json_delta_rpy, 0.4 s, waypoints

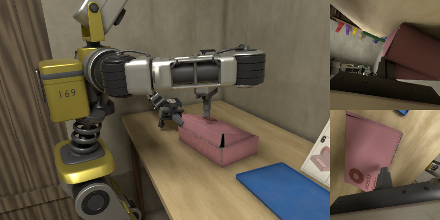R 406 -103 170, 0 0 -100, -85 -53 0, 0. L 382 39 92, 1 -98 -18, 99 4 -16, 2. Base. Camera -119 -773 477, 43 84 -32, 88 -47 -5

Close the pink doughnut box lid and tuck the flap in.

{"right": {"position": {"x": 7.8, "y": 8.0, "z": -30.7}, "rotation": {"roll": 0.1, "pitch": -0.2, "yaw": 0.0}}, "left": {"position": {"x": -0.3, "y": -0.1, "z": 0.2}, "rotation": {"roll": 0.4, "pitch": -0.4, "yaw": -0.1}, "grip": 0.00}}
